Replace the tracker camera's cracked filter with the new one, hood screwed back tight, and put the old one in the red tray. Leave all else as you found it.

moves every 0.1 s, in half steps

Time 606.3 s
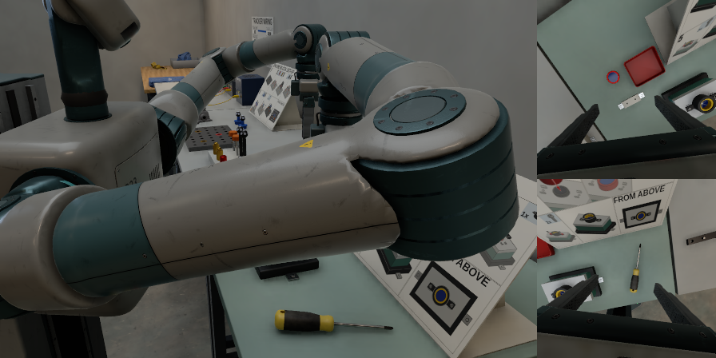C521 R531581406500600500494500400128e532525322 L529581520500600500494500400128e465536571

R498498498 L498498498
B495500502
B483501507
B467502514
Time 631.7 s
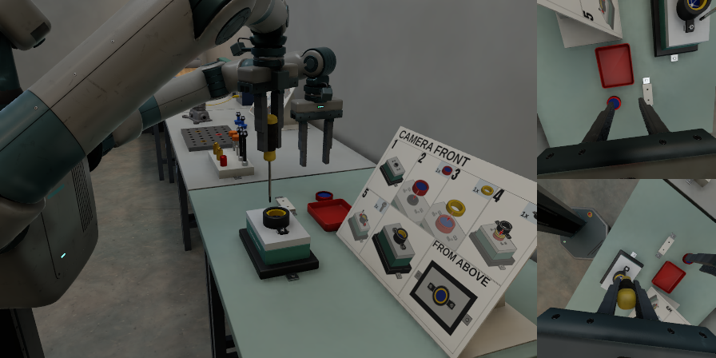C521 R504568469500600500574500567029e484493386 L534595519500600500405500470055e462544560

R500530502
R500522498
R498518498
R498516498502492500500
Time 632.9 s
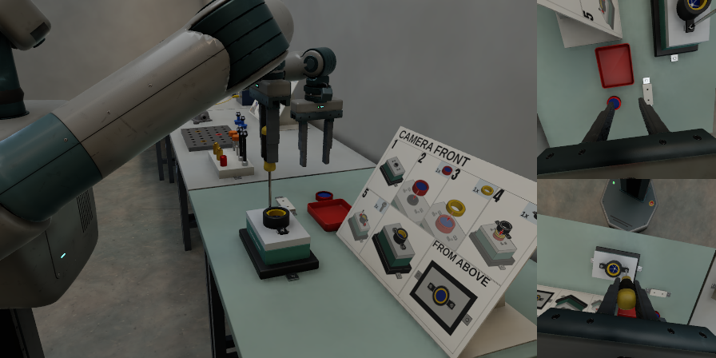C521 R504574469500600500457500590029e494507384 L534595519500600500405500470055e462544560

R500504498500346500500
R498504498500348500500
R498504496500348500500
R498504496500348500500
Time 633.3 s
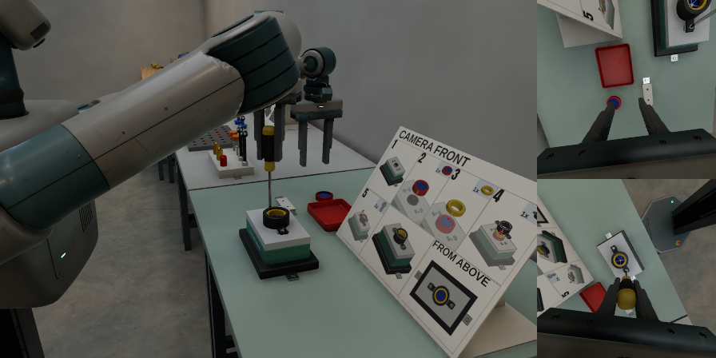C521 R504574469500600500406500535029e497514385 L534595519500600500405500470055e462544560

R498504496500348500500
R500504496500348500500
R500504498500348500500
R500504498500346500500
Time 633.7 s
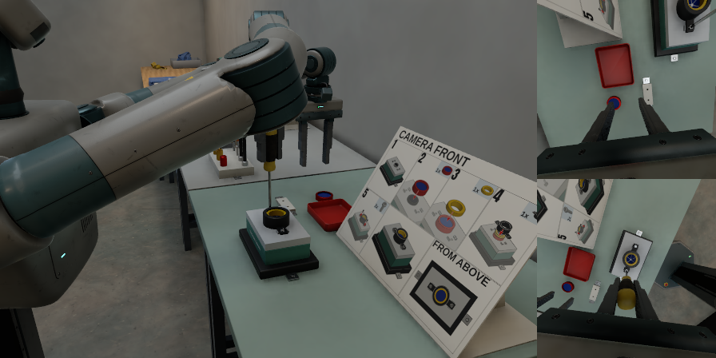C521 R504574469500600500413500451029e500521385 L534595519500600500405500470055e462544560

R500504498500346500500
R500504498500346500500
R500504498500348500500
R498504498500348500500
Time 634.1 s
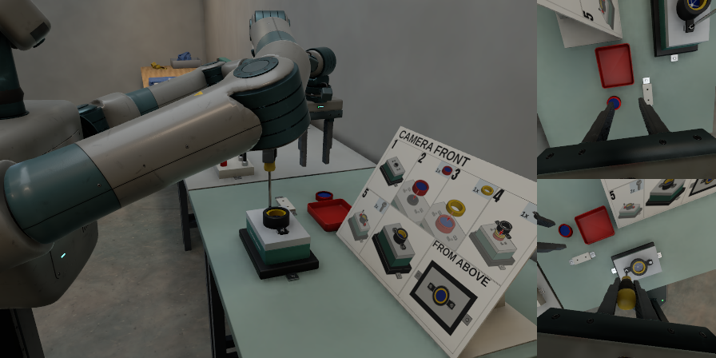C521 R504574469500600500492500400029e502526386 L534595519500600500405500470055e462544560

R498504498502348498500
R498504498502356498500
R498504498502396500500
R498504498500442500500
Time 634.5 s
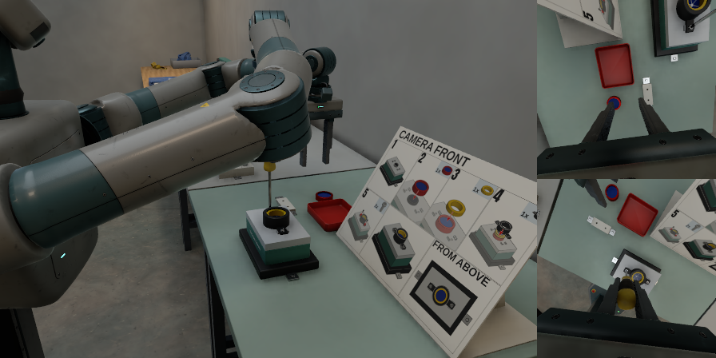C521 R504574469500600500566500425029e503530387 L534595519500600500405500470055e462544560

hold
hold
hold
hold
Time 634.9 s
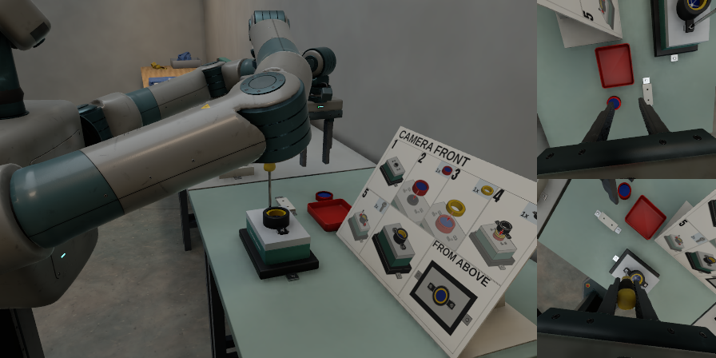C521 R504574469500600500573500432029e503530387 L534595519500600500405500470055e462544560

R498496498e496488500
R498488498500508500500e490468495
R498486498500548500500e479430488
R496484498500596498500e475422488
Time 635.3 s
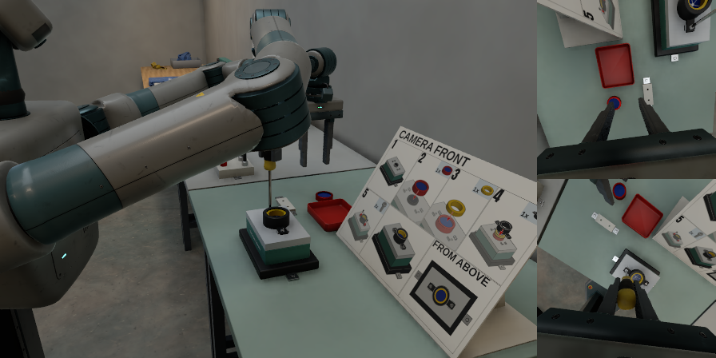C521 R504573469500600499564500423029e502526387 L535595519500600500405500470055e462544560

R496488498500632498500e477434490
R496494498502646500500e484458495
R500498498502650500500
R500498498502652500500
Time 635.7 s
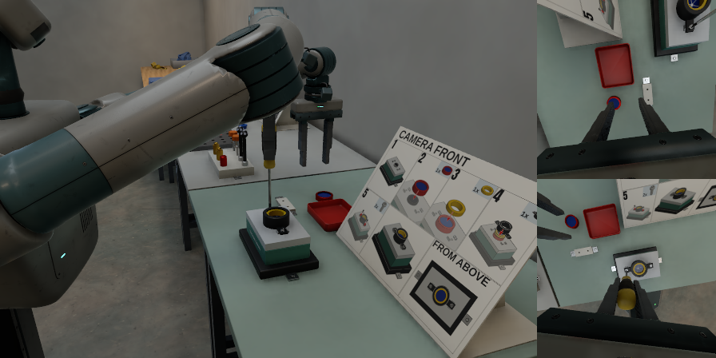C521 R504572469500600500486500401029e498516385 L534595519500600500405500470055e462544560

R498496498500652500500
R496496498500650500500e480462502
R496496498500644500500
R498498498502636500500e486474503
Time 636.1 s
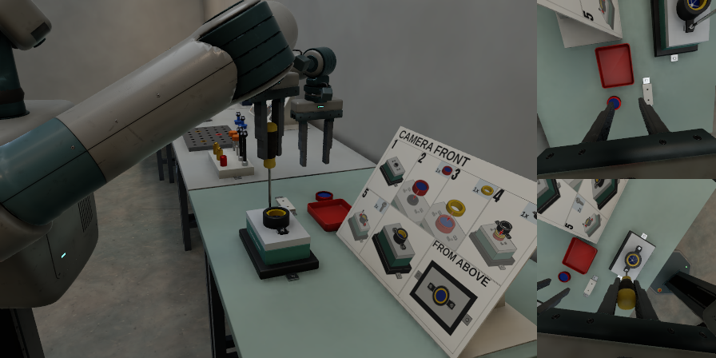C521 R504572469500600500416500445029e495509385 L534595519500600500405500470055e462544560

R500498498502634500500
R500498498500640500500
R498498498500646500500
R498496498500650498500
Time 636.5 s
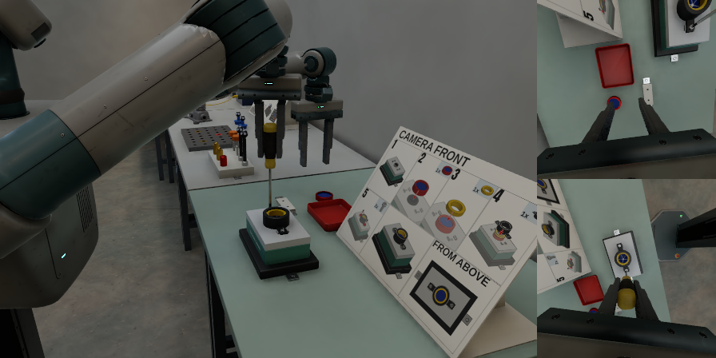C521 R504572469500600500403500523029e492504385 L534595519500600500405500470055e462544560

R498496498500650498500
R498496496500650498500e463454513
R498498496500652500500
R498498496500652500500
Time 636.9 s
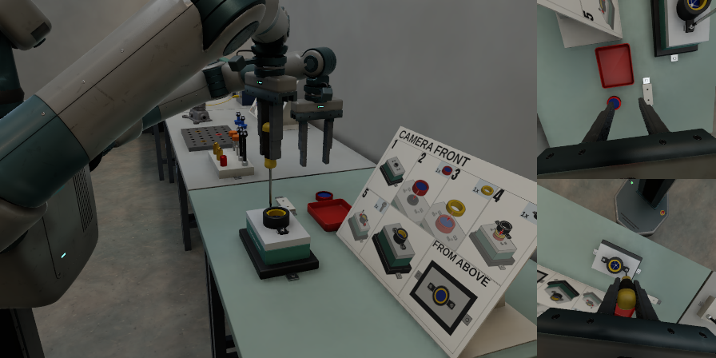C521 R504572469500600500454500589029e486496386 L534595519500600500405500470055e462544560

R498498498500652500500
R498496498500650500500e451458526
R498496498500652498500
R498496496500650498500
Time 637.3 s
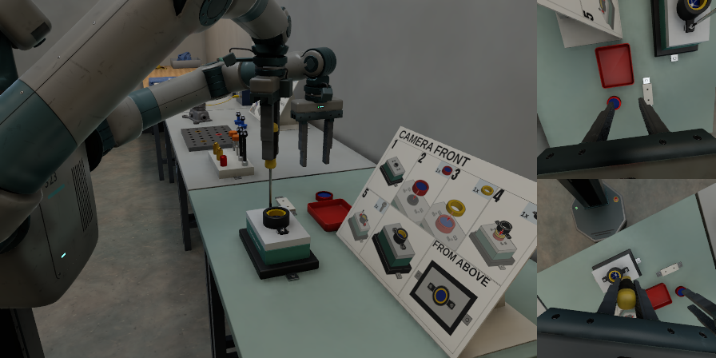C521 R504572469500600500539500592029e478489389 L534595519500600500405500470055e462544560

R496500496500622500500
R498502496500574500500
R498506498
R498512498
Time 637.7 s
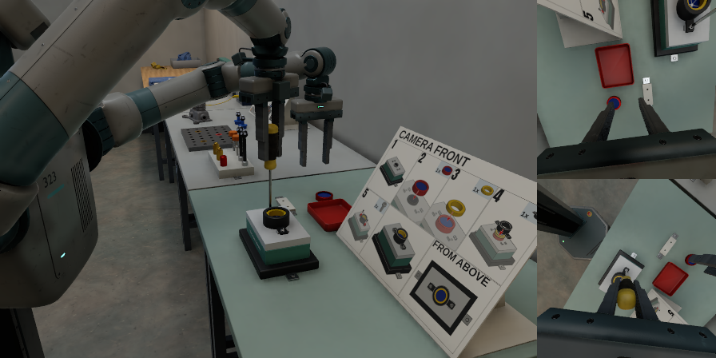C521 R504573469500600500574500567029e472485392 L534595519500600500405500470055e462544560

R498512498500476500500
R498508498500436500500e527522494
R498504498500398500500e533528489
R498504498500372500500
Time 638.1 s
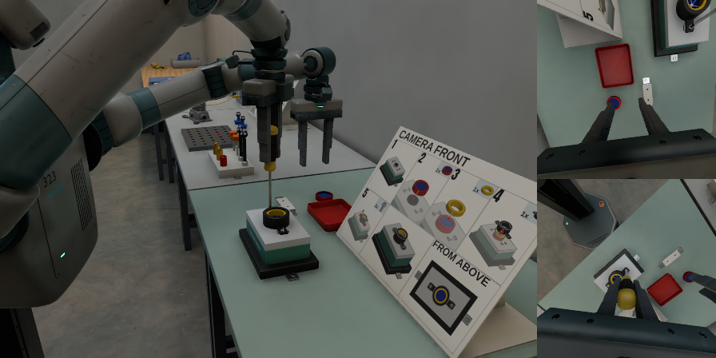C521 R504574469500600500545500589029e475486391 L534595519500600500405500470055e462544560

R498504498500356500500
R498504498502350500500
R498504496502348502500e554552479
R498504496502346502500
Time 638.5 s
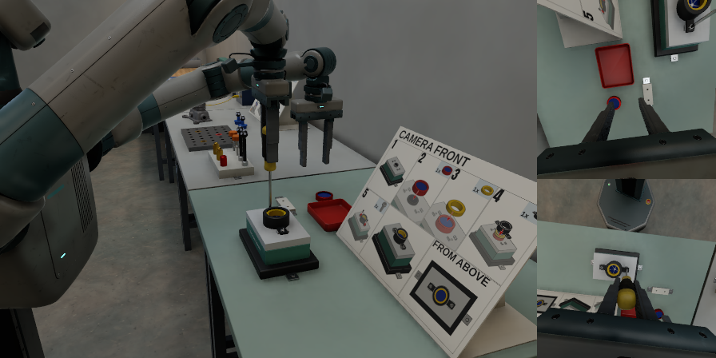C521 R504574469501600500463500593029e483493387 L534595519500600500405500470055e462544560

R498504498500346502500
R498504498500346500500
R498504498500346502500
R498504496500346502500
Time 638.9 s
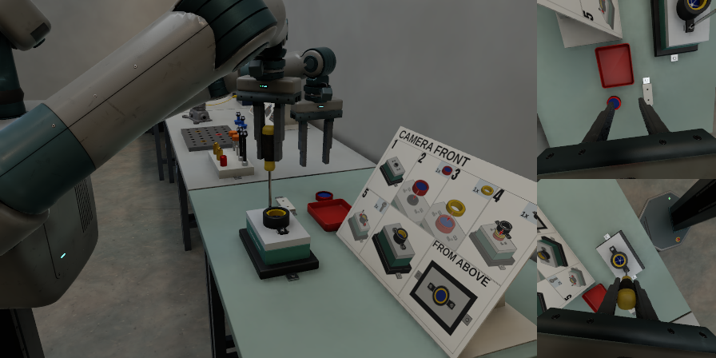C521 R504574469501600500409501541029e490501385 L534595519500600500405500470055e462544560

R498504496500346502500e536554497
R498504496500348500500
R498504496500348500500
R500504496500346500500
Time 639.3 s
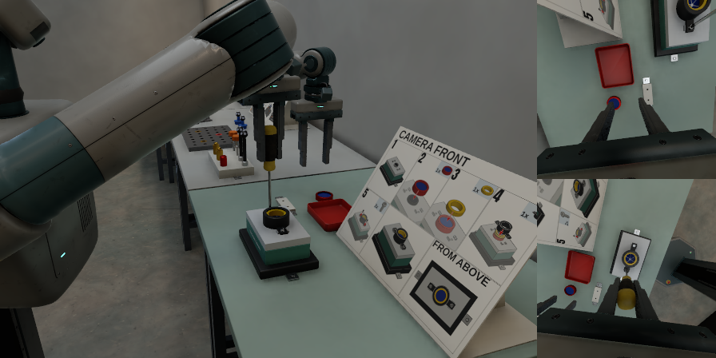C521 R504574469501600500415501448029e495508384 L534595519500600500405500470055e462544560

R500504496500346500500
R500504496500346500500e522548506
R500504498500346500500
R500504498500346500500
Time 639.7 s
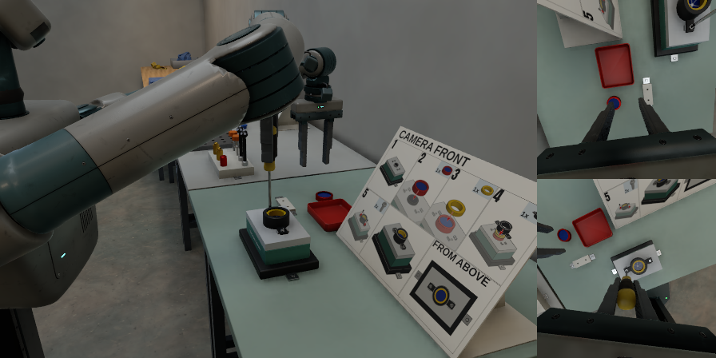C521 R504574469500600500486500401029e498516384 L534595519500600500405500470055e462544560

R500504498500346500500
R500504498500348500500
R500504498500362498500
R498504498502404498500
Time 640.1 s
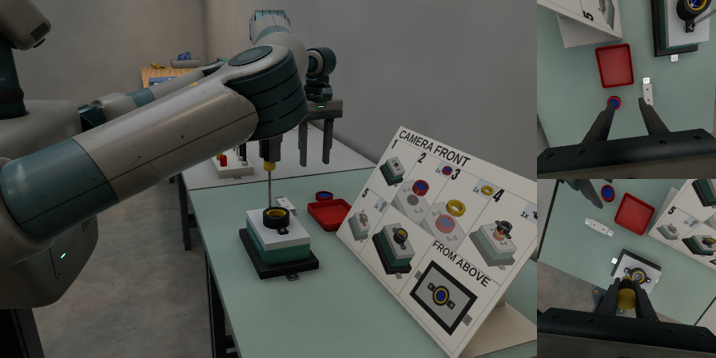C521 R504574469500600500563500423029e501522386 L534595519500600500405500470055e462544560

hold
hold
R500504498
R500504498500498500500
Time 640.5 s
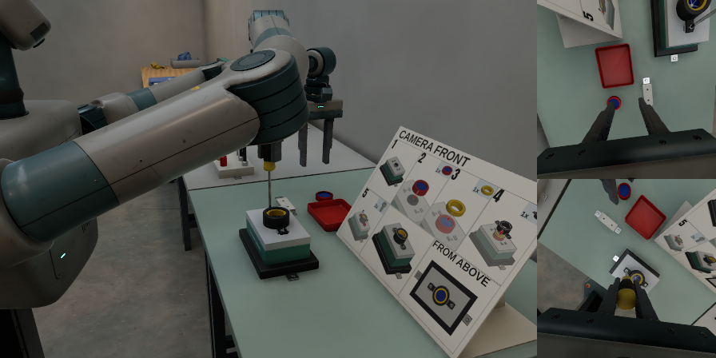C521 R504574469500600500573500432029e501523386 L534595519500600500405500470055e462544560

hold
hold
R498496498e496488500
R498488498500508500500e488470497
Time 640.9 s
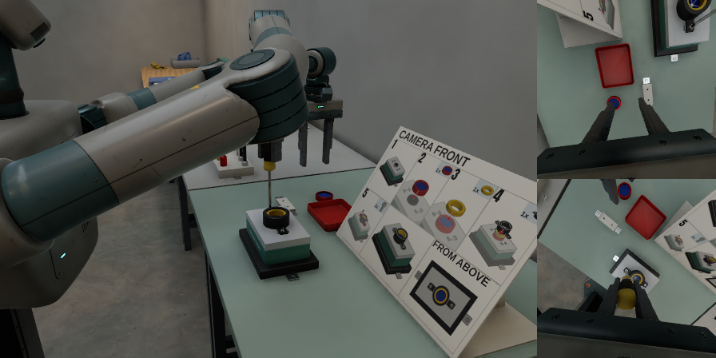C521 R504574469500600500573500432029e501523386 L534595519500600500405500470055e462544560

R498486498500548500500e482454494
R498484498500596498500e478450496
R496490498500632498500e480456496
R496494498502646500500e482462498
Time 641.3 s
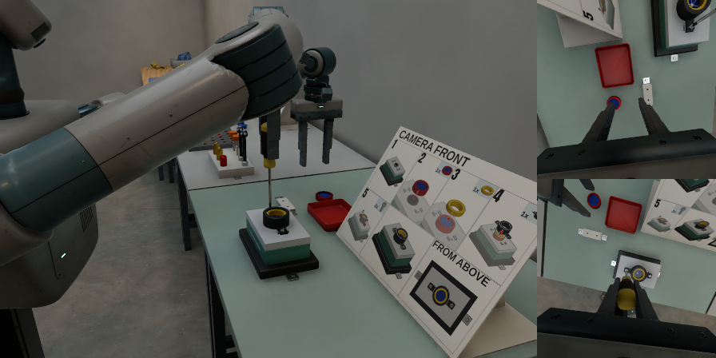C521 R504572469500600500529499404029e498515385 L534595519500600500405500470055e462544560

R498496498502650500500
R500498498502650500500
R498496498500644500500
R498498498500636500500
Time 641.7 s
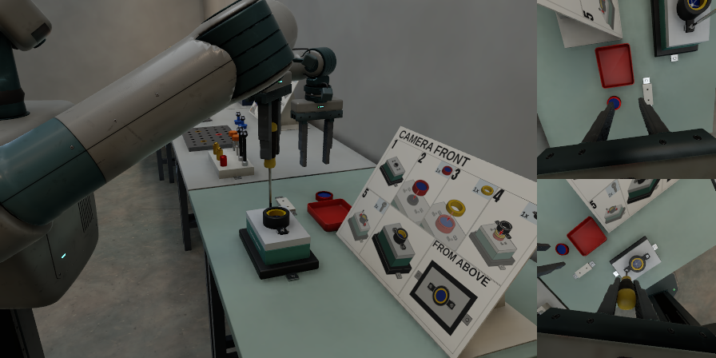C521 R504572469500600500447500415029e495509384 L534595519500600500405500470055e462544560

R496498498500634500500
R498498498500638500500
R498496498502646500500
R500496498502650498500
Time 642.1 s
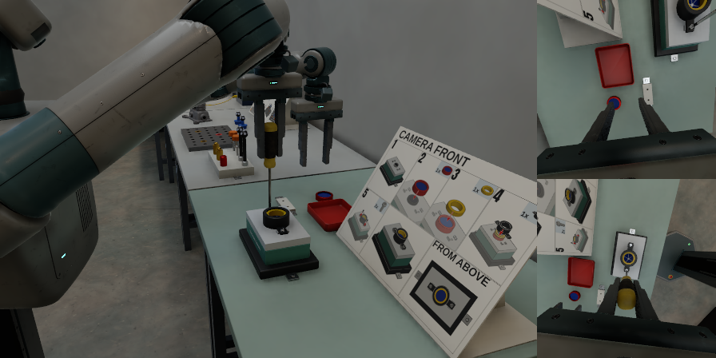C521 R504572469500600500402500479029e491503385 L534595519500600500405500470055e462544560

R498496498500652498500
R498498498500652500500
R498498498500652500500e460458518
R498498496500650500500
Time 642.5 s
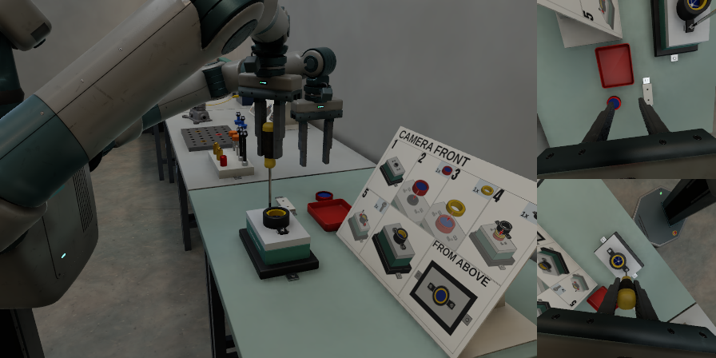C521 R504572469500600500421500562029e485496386 L534595519500600500405500470055e462544560

R498496496500650500500
R498496496500650500500
R498496496500652498500e449460529
R498498496500652498500
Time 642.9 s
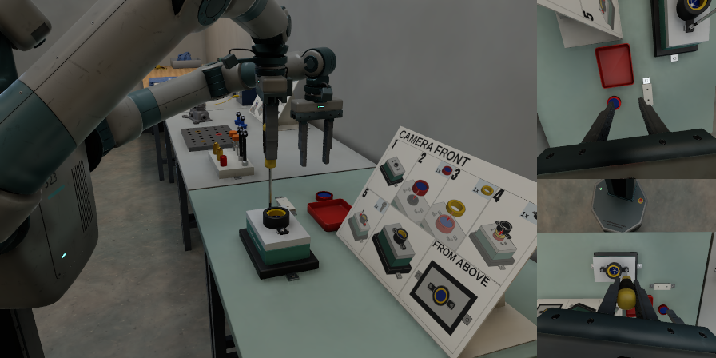C521 R504572469500600500496500600029e478488389 L534595519500600500405500470055e462544560

R498498498500646498500e461474527
R498496498500638500500e480490516
R498498496500620500500e495500512
R498502496500580500500
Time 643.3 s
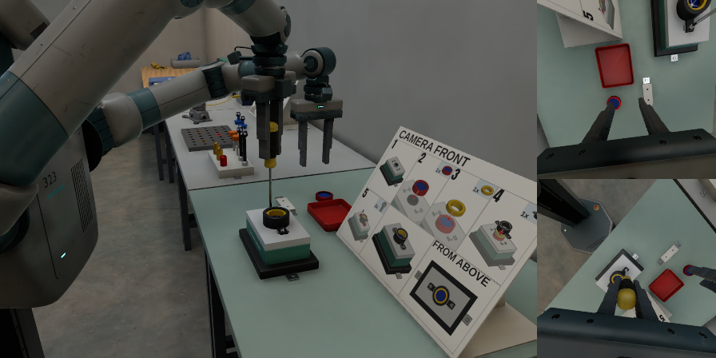C521 R504572469500600500567500575029e472484392 L534595519500600500405500470055e462544560

R498506496500540500500e512512503
R496510498
R498512498500488500500
R498508498500442500500
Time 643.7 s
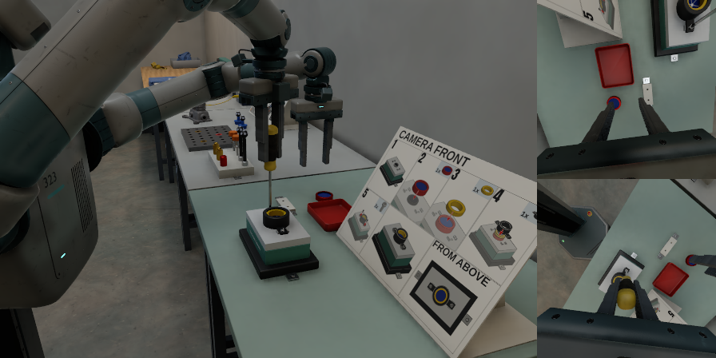C521 R504574469500600500571500570029e473485392 L534595519500600500405500470055e462544560

R498504498500396500500
R498504498500364500500
R498504498500352500500
R498504498502348502500
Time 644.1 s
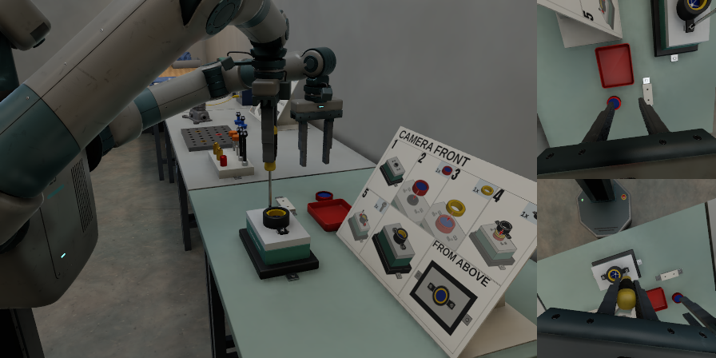C521 R504574469501600499505501600029e480491389 L534595519500600500405500470055e462544560

R498504498502348502500
R498504498502348502500e549556486
R498504498500346502500
R496504498500346502500
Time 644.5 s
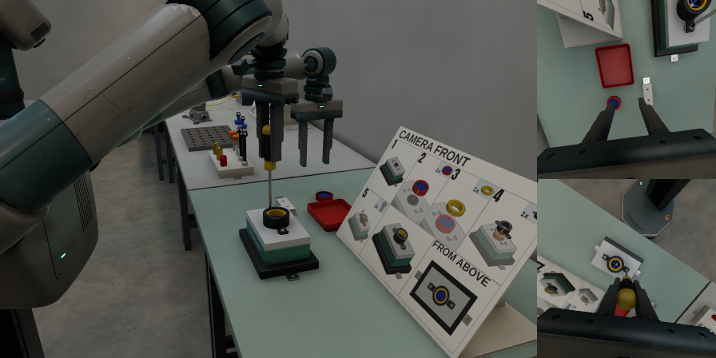C521 R504574469501600500427501568029e488499386 L534595519500600500405500470055e462544560

R496504498500346502500
R498504496500348502500
R498504496500348502500e532552497
R498504496500354502500e524540500
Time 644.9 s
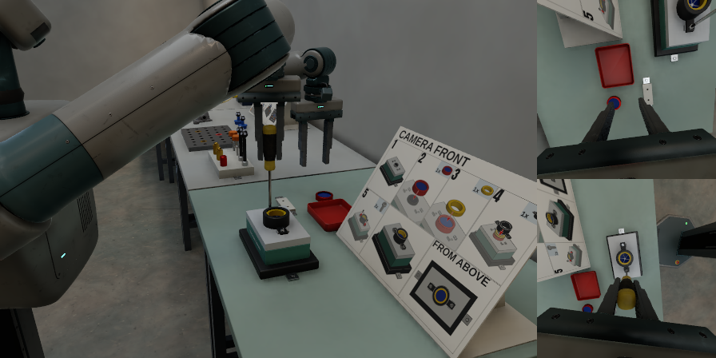C521 R504574469500600500400500499029e494507385 L534595519500600500405500470055e462544560

R498504496500360500500
R498504496500360500500e518534504
R498504496500354500500
R500504496500350500500
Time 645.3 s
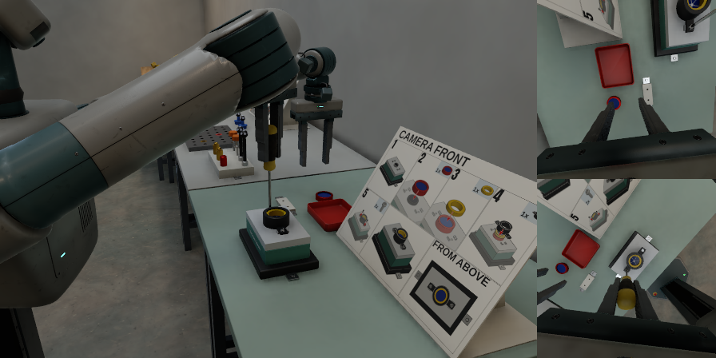C521 R504573469500600500440500420029e497512384 L534595519500600500405500470055e462544560

R500504496500348500500
R500504498500346500500
R500504498500346498500
R498504498500346498500e511536509
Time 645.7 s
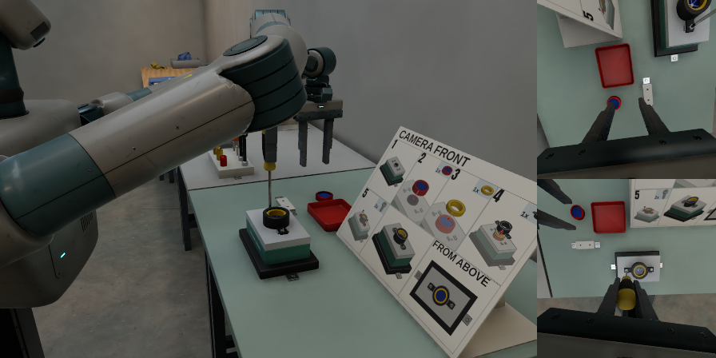C521 R504573469500600500523500403029e500519385 L534595519500600500405500470055e462544560

R498504498500352498500
R498504498500390498500
hold
R500504498500476500500
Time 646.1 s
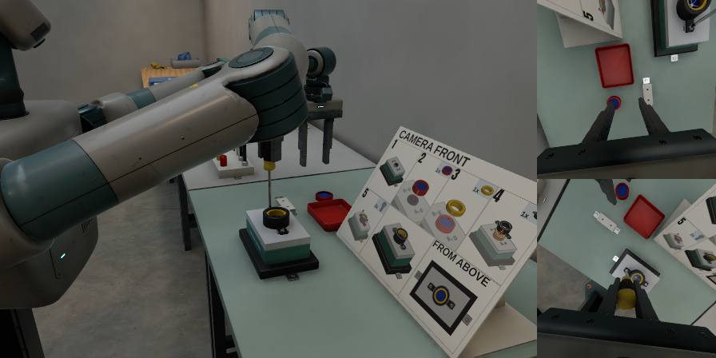C521 R504573469500600500572500431029e501522386 L534595519500600500405500470055e462544560

hold
hold
hold
R498494498e496490500
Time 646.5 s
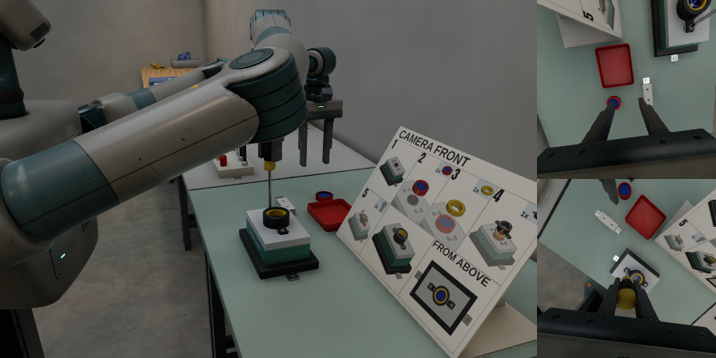C521 R504573469499600500573500432029e501523386 L534595519500600500405500470055e462544560

R496488498500508498500e490474497
R496484498500548498500e482456494
R496484498500594498500e480452496
R496490498500630498500e482460496
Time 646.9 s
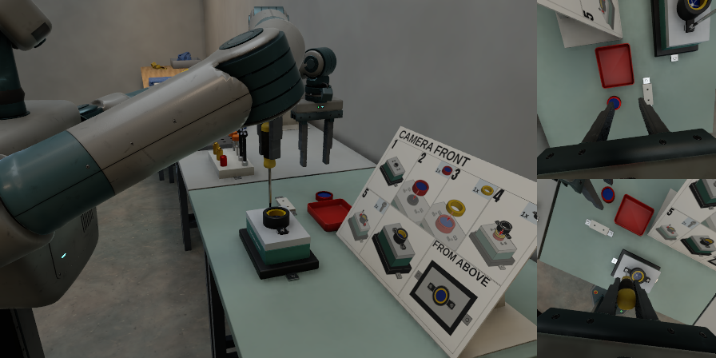C521 R504572469500600500557500418029e499517385 L534595519500600500405500470055e462544560

R498496498502646500500e484464499
R498498498502650500500 L498498498
R500498498502650500500
R498496498500644500500
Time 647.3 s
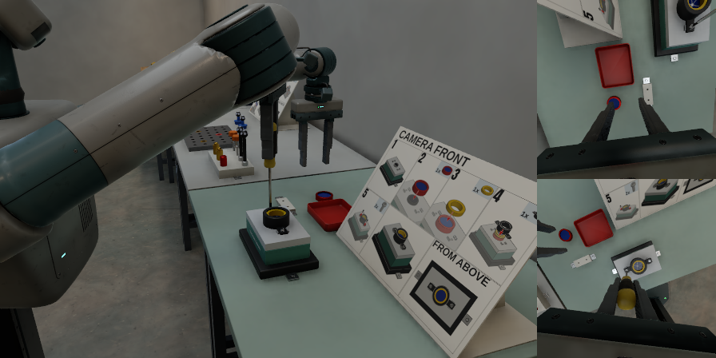C521 R504572469500600500466500406029e496510384 L534595519500600500405500470055e462544560

R498496498500636500500
R498496498500636500500
R498498498502640500500
R498498498502646500500
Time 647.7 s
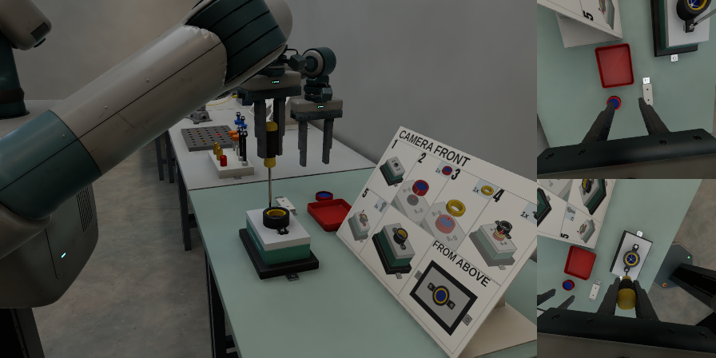C521 R504572469500600500414500449029e492505385 L534595519500600500405500470055e462544560

R498498498500650500500
R498496498500650500500
R498496498500652498500
R498496498500652498500e458454516
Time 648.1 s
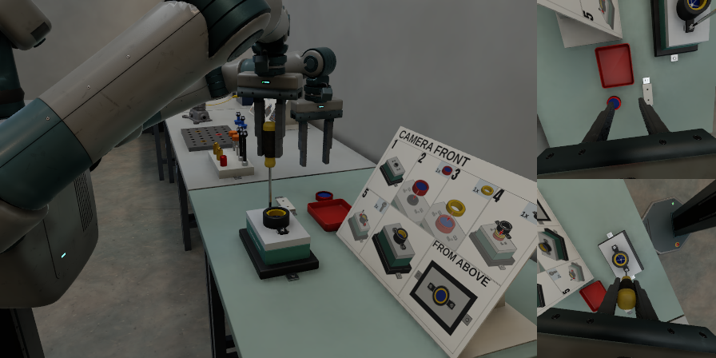C521 R504572469500600500410500543029e487498386 L534595519500600500405500470055e462544560

R498498496500652500500
R498498496500650500500
R498498496500650500500e451460526
R498496496500652500500
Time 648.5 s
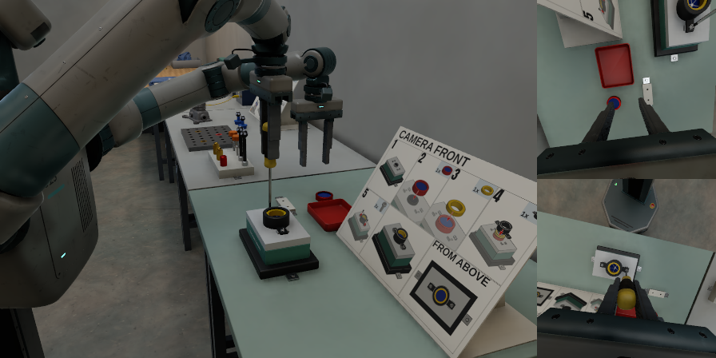C521 R504572469500600500474500597029e480490388 L534595519500600500405500470055e462544560

R498496496500652498500
R498496498500646498500e457474528
R498498498500638500500e476488520
R498500498500620500500e495500512
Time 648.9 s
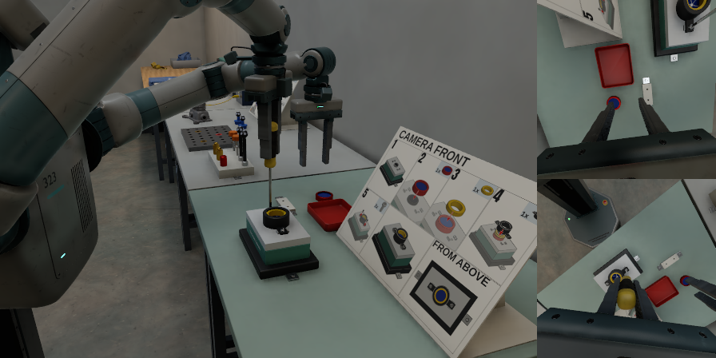C521 R504572469500600500554500584029e472484392 L534595519500600500405500470055e462544560

R498502496500580500500e510508503
R498504496
R498510496
R496512498500488500500
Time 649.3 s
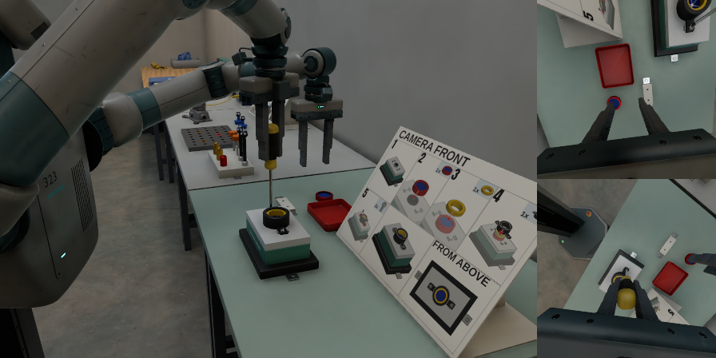C521 R504573469500600500574500567029e472485392 L534595519500600500405500470055e462544560

R496510498500442500500
R498506498500396500500
R498504498500364500500
R500504498500352502500
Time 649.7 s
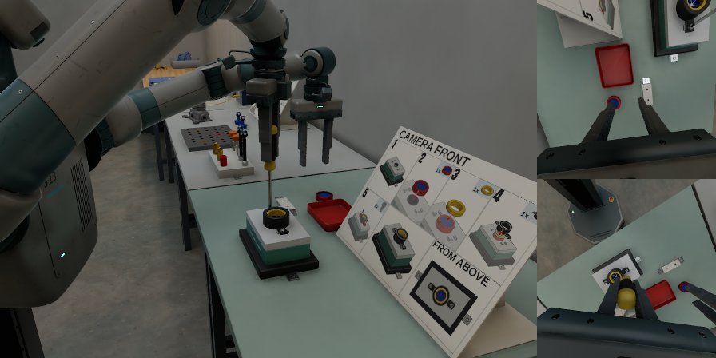C521 R504573469501600499527500596029e478489390 L534595519500600500405500470055e462544560

R498504498502348502500
R498504498502348502500
R496502498502346502500
R498502498500346502500
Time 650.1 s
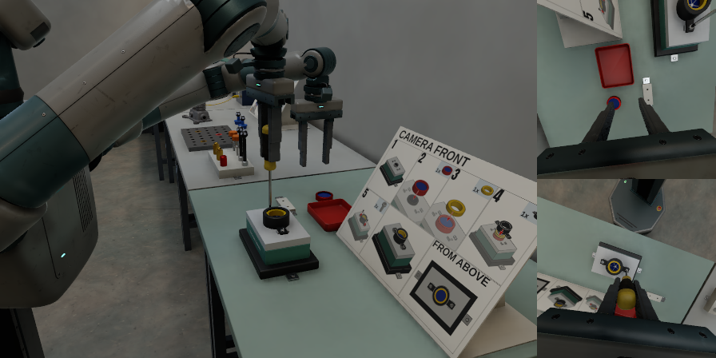C521 R504573469501600500444501583029e486497386 L534595519500600500405500470055e462544560

R498504498500346502500e541556494
R498504496500348502500
R498504496500348502500
R498502496500348500500
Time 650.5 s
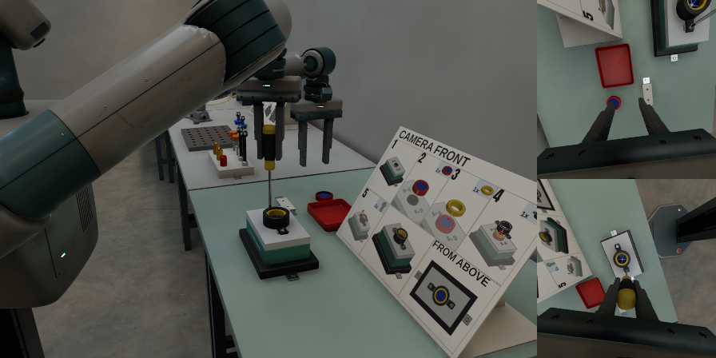C521 R504573469500600500401500510029e492505385 L534595519500600500405500470055e462544560

R498502496500354500500e524542502
R498502496500360500500
R498502496500358500500e516532503
R498504496500354500500
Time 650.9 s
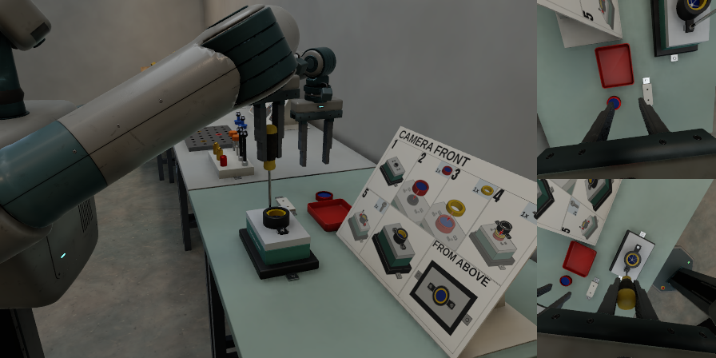C521 R504573469500600501425500434029e496511384 L534595519500600500405500470055e462544560

R500504496498350500500
R500502498498348500500
R500502498500346500500
R500502498500346500500
